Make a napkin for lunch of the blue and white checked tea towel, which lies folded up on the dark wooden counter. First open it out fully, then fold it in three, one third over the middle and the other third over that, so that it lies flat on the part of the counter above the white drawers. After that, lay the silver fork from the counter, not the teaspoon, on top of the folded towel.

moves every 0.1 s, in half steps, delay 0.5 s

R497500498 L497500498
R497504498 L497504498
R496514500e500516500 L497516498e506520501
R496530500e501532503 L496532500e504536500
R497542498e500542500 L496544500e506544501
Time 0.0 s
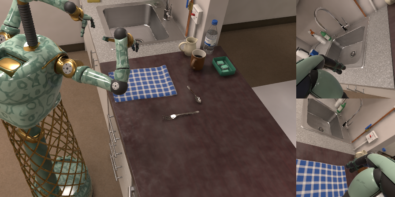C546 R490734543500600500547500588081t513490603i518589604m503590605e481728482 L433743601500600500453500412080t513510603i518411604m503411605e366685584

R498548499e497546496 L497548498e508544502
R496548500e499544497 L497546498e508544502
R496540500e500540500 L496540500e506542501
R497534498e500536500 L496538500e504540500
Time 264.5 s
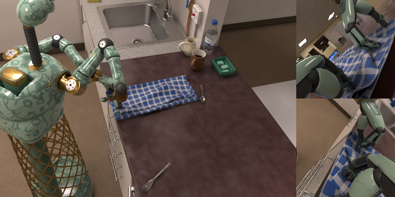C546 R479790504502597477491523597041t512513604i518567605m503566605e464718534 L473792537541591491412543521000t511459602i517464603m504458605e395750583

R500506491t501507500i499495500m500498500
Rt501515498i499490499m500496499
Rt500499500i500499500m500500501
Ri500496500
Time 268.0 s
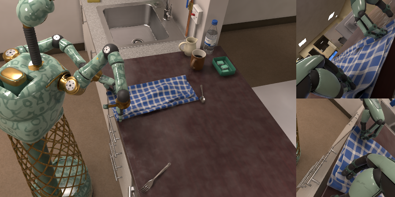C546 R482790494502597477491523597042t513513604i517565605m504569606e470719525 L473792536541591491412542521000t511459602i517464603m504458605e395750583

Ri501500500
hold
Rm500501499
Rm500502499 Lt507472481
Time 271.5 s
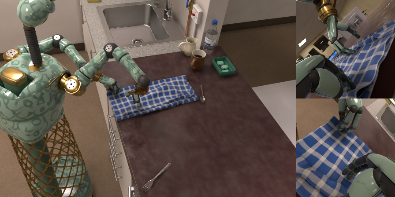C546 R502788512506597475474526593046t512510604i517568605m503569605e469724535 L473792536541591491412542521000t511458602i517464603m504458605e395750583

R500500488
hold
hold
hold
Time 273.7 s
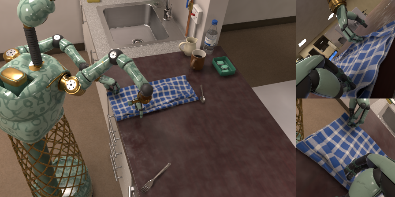C546 R505787499507597475474526593046t512510604i517569605m503569605e474725526 L473792536541591491412542521000t511458602i517464603m504458605e395750583

R461500483500516500500
R461500483500516500500
R460500482499512502500
R458500481499508502500
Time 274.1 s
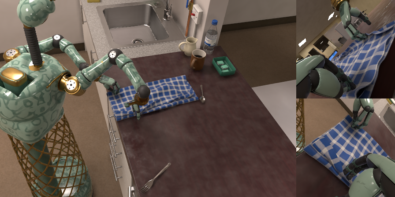C546 R500787495506597475477526594046t512510604i517569605m503569605e473723526 L473792536541591491412542521000t511458602i517464603m504458605e395750583

R458498481
R456498480500500500500
R457500478e497490485
R465498476
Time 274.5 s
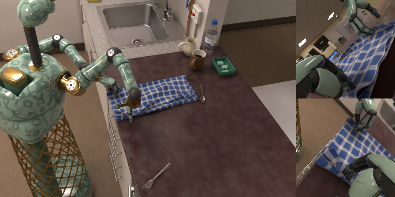C546 R491787492504597475488526596046t512510604i517569605m503569605e472721525 L473792536541591491412542521000t511458602i517464603m504458605e395750583

R474494476
R485496485
hold
hold
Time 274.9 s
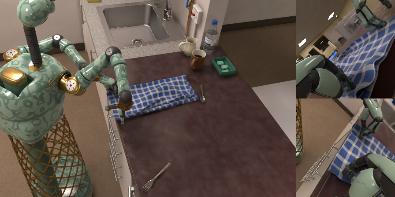C546 R482787488503597475491526596046t512510604i517569605m503569605e471719523 L473792536541591491412542521000t511458602i517464603m504458605e395750583

hold
hold
hold
hold
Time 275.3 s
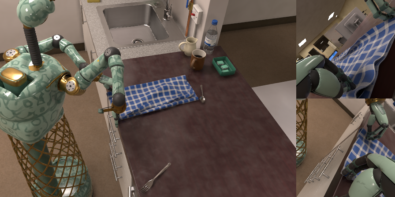C546 R478786484503597475490525596046t512510604i517569605m503569605e471718521 L473792536541591491412542521000t511458602i517464603m504458605e395750583

R504500518
R512500536
R526500535502500497500
R537502523503500490500
R544504515504500489500
R547504515504500489500
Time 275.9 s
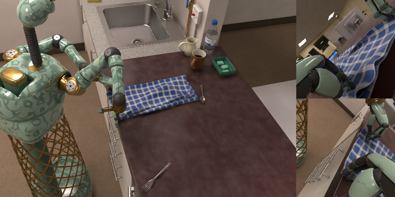C546 R478786484503597474490526596046t512510604i517569605m503569605e471718522 L473792536541591491412542521000t511458602i517464603m504458605e395750583

R547502515503500486500
R546500516503500486500
R545500518503500490500
R545500518504500493500
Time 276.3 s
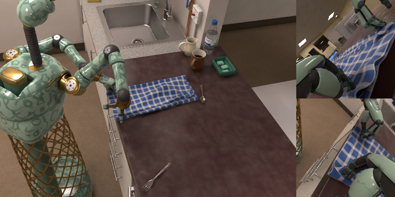C546 R486787491507597475491525596046t513510604i517569605m503569605e470719526 L473792536541591491412542521000t511458602i517465603m504458605e395750583

R545500518504500493500
R544500520
R545500523502500497500
R545500523502502497500
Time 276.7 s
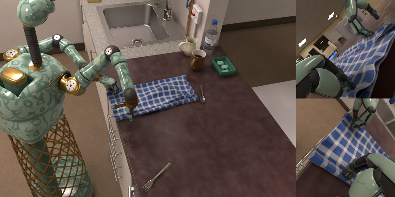C546 R497787495515596478493524597046t513510604i517569605m503569605e471720526 L473792536541591491412542521000t511458602i517465603m504458605e395750583

R546500521502504497500
R546498521
R543498522504502497500
R543500522505504496500
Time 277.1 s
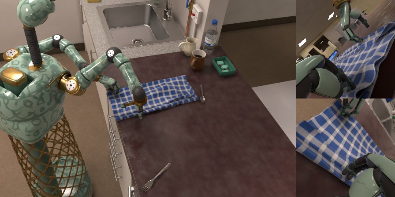C546 R508787500517596479494522597046t513510604i517569605m503569605e473723525 L473792536541591491412542521000t511458602i517465603m504458605e395750583

R544500520506504494500
R544500520507504492500
R544500520506504490500
R542500519506504490500
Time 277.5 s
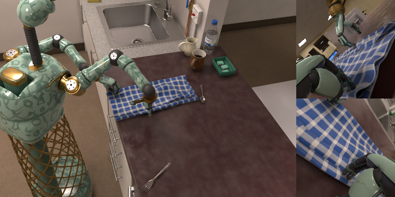C546 R519787505518596480496521598046t513510604i517569605m503569605e476726524 L473792536541591491412542521000t511458602i517465603m504458605e395750583

R540500518507504488500
R539502517507504483500
R535500515505504482500
R529500514504502484500
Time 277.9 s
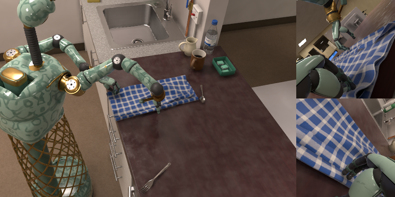C546 R530788510521596483500517599046t513510604i517569605m503569605e479730521 L473792536541591491412542521000t511458602i517465603m504458605e395750583

R516500509
hold
R496498500501500498500
hold
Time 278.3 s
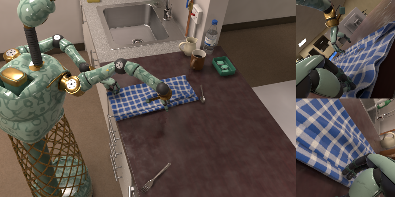C546 R540788514530594487504512599046t513510604i517569605m503569605e481733519 L473792536541591491412542521000t511458602i517465603m504458605e395750583

R492496498
R480478495
R463460493
R440460489497498505500 Li497518488
